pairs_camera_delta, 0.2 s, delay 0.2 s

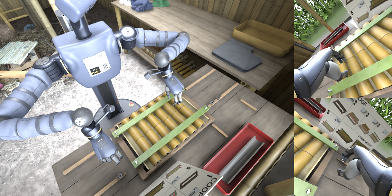R -138 238 664, 10 58 81, 61 60 -51, 35, tips 15 22 124, 23 72 125, 6 72 125, -10 40 66, -21 39 60. L 134 9 818, 7 61 79, -61 -60 52, 32, tips 15 -25 123, 23 -71 125, 6 -73 125, -10 -41 65, -22 -40 59. Base. Camera 1552, -7 -62 -79

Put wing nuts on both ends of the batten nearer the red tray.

R: position x=+14 y=+80 z=-10 rotation rx=-2.1 ry=-1.4 rz=+1.8 grip=+1 thumb thumb_x=+0 thumb_y=-1 thumb_z=+0 index index_x=+0 index_y=+0 index_z=+0 middle middle_x=+0 middle_y=+0 middle_z=+0 ring ring_x=+0 ring_y=+0 ring_z=-1 little little_x=+0 little_y=+0 little_z=+0 | L: position x=+114 y=-26 z=+11 rotation rx=-0.1 ry=+0.0 rz=-0.1 grip=+4 thumb thumb_x=+0 thumb_y=+4 thumb_z=+0 index index_x=+0 index_y=-2 index_z=+0 middle middle_x=+0 middle_y=+0 middle_z=+1 ring ring_x=+0 ring_y=+0 ring_z=+1 little little_x=+0 little_y=+0 little_z=+1 | base forward=+0 left=+0 turn_left=+0.0
